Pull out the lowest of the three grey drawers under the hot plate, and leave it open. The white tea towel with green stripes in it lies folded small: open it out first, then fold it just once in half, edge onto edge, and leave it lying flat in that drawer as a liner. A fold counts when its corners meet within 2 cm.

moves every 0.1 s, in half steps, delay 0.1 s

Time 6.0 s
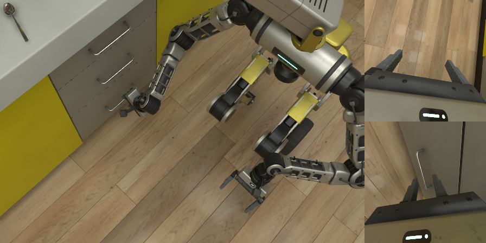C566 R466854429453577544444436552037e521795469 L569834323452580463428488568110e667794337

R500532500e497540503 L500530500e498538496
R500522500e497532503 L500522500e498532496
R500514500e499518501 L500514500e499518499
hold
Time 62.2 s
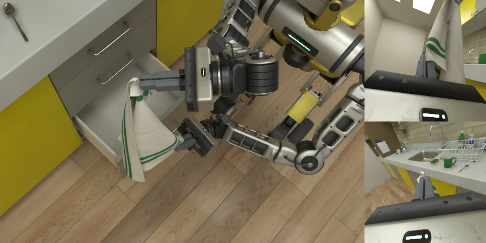C566 R491650339402518500500500600002e542691390 L511729336439440448436500577002e613761340

R501500499
hold
hold
hold
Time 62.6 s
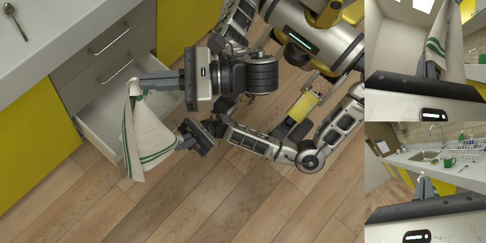C566 R491650339402518500500500600002e542692390 L511729336438441448436500577002e613760340

R485512510500494497500 L502492515503510491500
R471524522500486497500 L504486531505522480500
R463532528500482497500 L504484537506528476500
R467530527501484499500 L506484535505528477500
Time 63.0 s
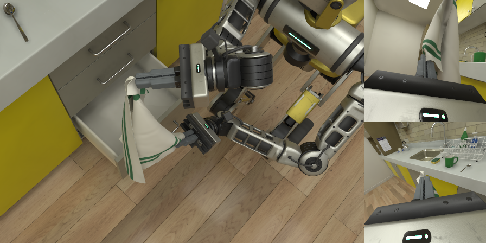C566 R487653342402519493493500600002e535701391 L512727340428448454444503583002e618760337

R467530527501484499500 L506482535505528477500
R464530527500484497500 L506482535505528477500
R464530527501484496500 L504482537505528477500
R466530525501482496500 L504482537505528477500e511460459
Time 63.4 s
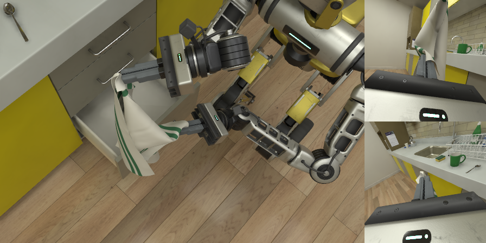C566 R480660348404521481481500598002e528712395 L513723348413463468463508593002e623757330

R467530527500482497500 L506482538505528477500e508450456
R466530528500484497500 L504484537506528476500
R466530525501484499500 L504484537506528476500
R466530525501482499500 L504484537506528476500
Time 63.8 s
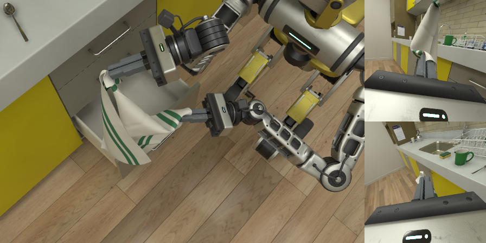C566 R473665353407523471470500595002e523719398 L514720355404478484482508598002e624749323

R467530527500482497500 L504486537506528476500
R470530527500482497500 L506488538505530477500
R474532525501484496500 L506488538505530477500
R476536526501484496500 L503490541506528476500
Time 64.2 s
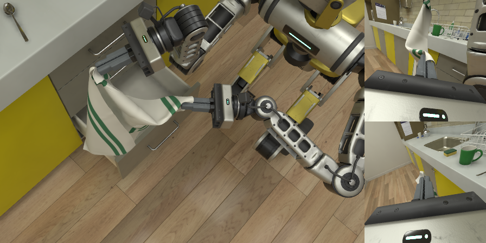C566 R466673359413524457456500590002e518729405 L515717363400497507506505600002e624731314

R478538529503482497500 L503488552505526477500
R480544530505480494500e481534535 L504490566501526479500e479420494
R484548532508478491500 L503494585497526483500e466430504
R487552532511476488500 L502498598495526487500e452444516
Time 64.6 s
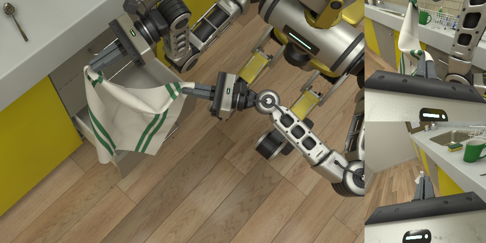C566 R461682366421529447444499583002e515736412 L516714376404512526526501597002e619715313

R493554531511476488500 L504502605494524489500e446456523
R498558531511476488500 L503504606494524489500e443454532
R501554534511478488500 L501500605494524489500e443454535
R498558531512478490500 L500506603495524487500e445458539
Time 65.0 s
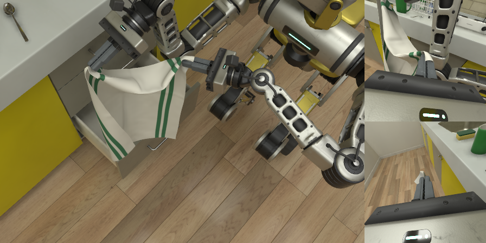C566 R460692372432538437432498573002e513740416 L516714395410520540541502591002e611707318

R500554530512476490500 L501502605494524489500e444450549
R500558530512476490500 L501506605494524489500e447452554
R500552530511476488500 L501502605494524489500e451446558
R498548528512476487500e486510536 L502502600494524489500e457440564
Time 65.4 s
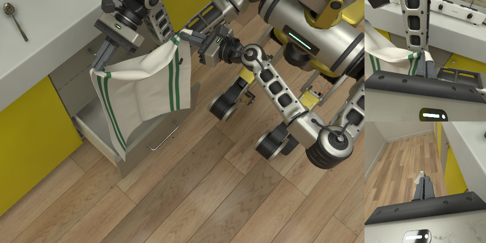C566 R460705379449550430419498558002e512746424 L516716421422531555558501581002e596695331

R495544528512482490500e481508547 L499502584495522490500
R491538530511488491500e479510555 L494504565494518492500
R486530530511494491500e478502553 L490504548495514493500
R479522532512498492500e475490550 L487504537494512495500
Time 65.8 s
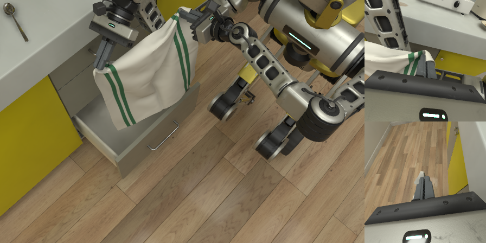C566 R459713384461558429413500548002e509747432 L516716436432538563568500573002e591686341

R476514529514500494500e475484545 L487504526494512495500e498444552
R474510528512500492500e476480541 L485504522494510495500e496464543
R479506519508500494500e483484530 L488502513496506496500e492488526
L495500506e496498510
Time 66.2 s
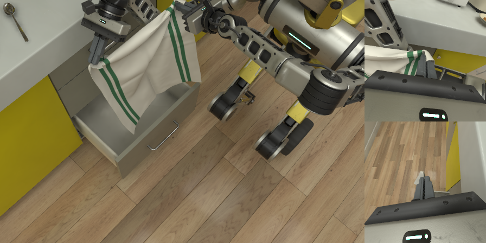C566 R454717391465568435412501548002e503743443 L512717443440544567575500567002e589675352

R499500501 L500500503500502500500e499500501
hold
hold
hold
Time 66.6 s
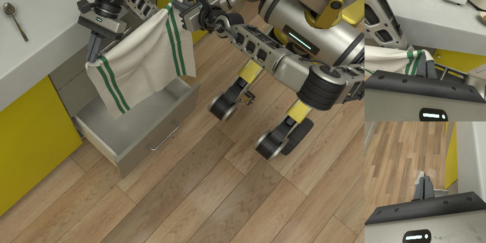C566 R453718392466568436412501548002e503743443 L512717444441544567575500566002e589675353

Re497500509
Re492496526
Re491494536
hold
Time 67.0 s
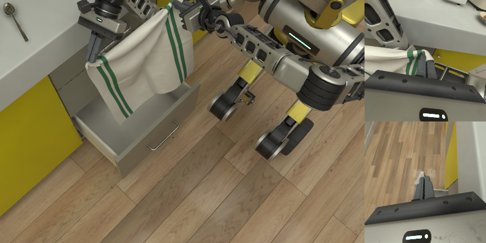C566 R453718392465568436412501548002e502743446 L512717443441544567575500566002e589675353

hold
hold
hold
hold
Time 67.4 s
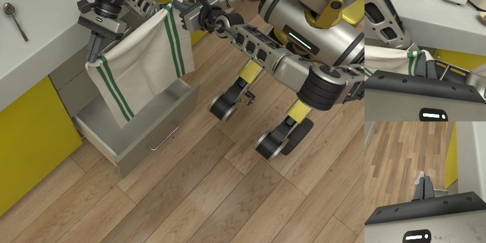C566 R453717392465568436412501548002e501742448 L512717443441544567575500566002e589675353

hold
hold
hold
hold
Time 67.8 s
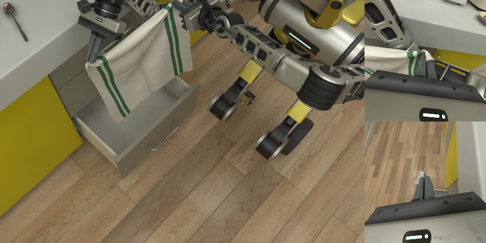C566 R453717392465568436412501548002e501742448 L512717443441544567575500566002e589675353

hold
hold
hold
hold
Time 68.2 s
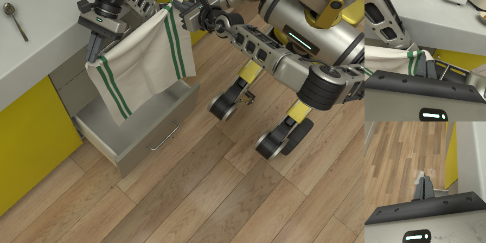C566 R453717392465568436412501548002e501742448 L512717443441544567575500566002e589675353

hold
hold
hold
hold
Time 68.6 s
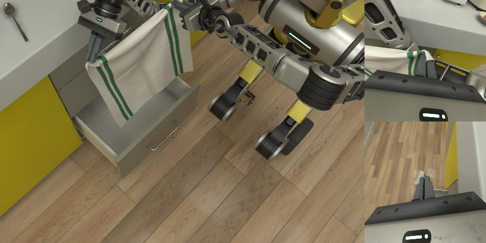C566 R453717392465568436412501548002e501742448 L512717443441544567575500566002e589675353

hold
hold
hold
hold
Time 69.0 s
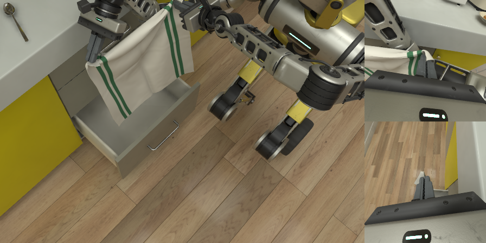C566 R453717392465568436412501548002e501742448 L512717443441544567575500566002e589675353

hold
hold
hold
hold
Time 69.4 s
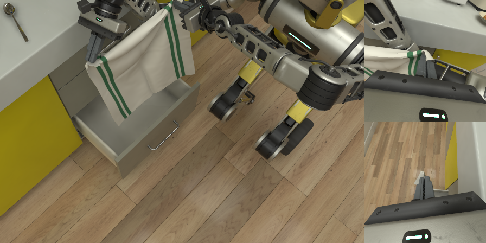C566 R453717392465568436412501548002e501742448 L512717443441544567575500566002e589675353

hold
hold
hold
hold
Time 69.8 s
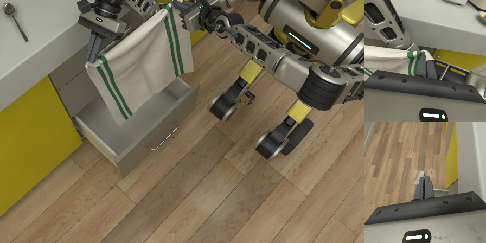C566 R453717392465568436412501548002e501742448 L512717443441544567575500566002e589675353

hold
R500492500496500504500e498500511 L501510499
R500482500492500506500e496500519 L504520496e498508496
R500478500489500506500e496498519 L506524497e495514493
